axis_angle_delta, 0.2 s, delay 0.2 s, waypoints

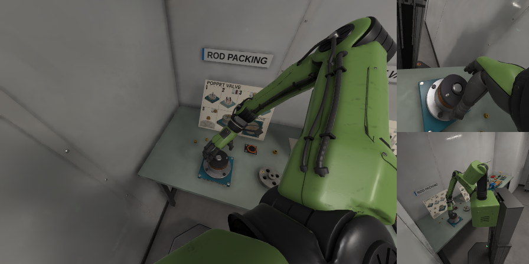R 370 -263 132, -3 7 -100, -5 100 7, 96, tips 15 -18 120, 21 110 122, 4 112 122, -12 113 119. Base. Head -26 49. Camera 121 -34 654, 59 -29 -75, -44 -90 0

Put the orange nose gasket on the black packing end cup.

position: 2.9 -1.4 0.2; rotation: 0.10 -0.58 -0.81 13.8; thumb: 0.0 -0.1 0.1; index: 0.0 0.4 -0.2; middle: 0.0 0.0 0.0; ring: -0.1 -0.1 0.0
base: 0.0 0.0 0.0
